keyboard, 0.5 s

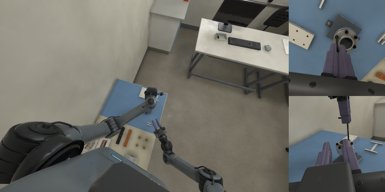R 88 832 68, -41 0 91, 91 0 41, 24. L 50 829 242, 0 100 0, 2 0 -100, 4. Base. Camera 1013, 0 94 33, 100 0 0

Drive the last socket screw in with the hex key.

L> a2 e60 x4
